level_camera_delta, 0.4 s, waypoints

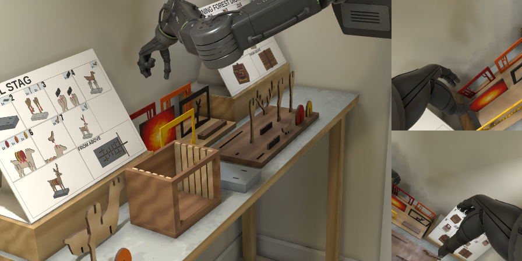R 109 244 1819, 0 100 0, -82 0 57, 81, tips 13 -10 103, 18 89 104, 3 89 105, -11 90 102, -24 88 86. L -132 502 1652, 0 100 -1, 85 -1 -53, 48, tips 13 -10 105, 19 -70 105, 5 -69 105, -8 -34 55, -18 -32 50. Base. Camera 763, -2 38 93, 100 5 0

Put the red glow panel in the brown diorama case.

R500500500500500500500 L493571519501499500488t500494500i500507500m500507500r500500500l500500500 B500500500
